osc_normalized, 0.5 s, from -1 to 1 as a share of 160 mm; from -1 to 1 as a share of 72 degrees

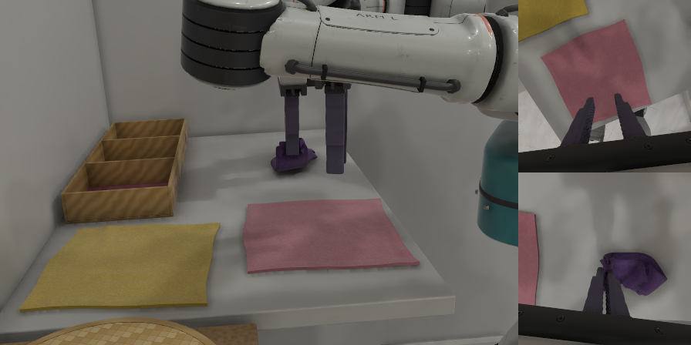R 507 -67 60, 3 -3 -100, 53 -85 4, 5. L 330 121 115, 0 1 -100, 32 -95 -1, 38. Base. Camera 19 826 373, 51 -79 -34, -85 -52 -5

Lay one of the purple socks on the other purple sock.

[0.136, -0.269, 0.244, 0.025, 0.015, -0.053, 1.00, 0.000, 0.000, 0.000, 0.000, 0.000, 0.000, 0.41, 0.000, 0.000, 0.000]
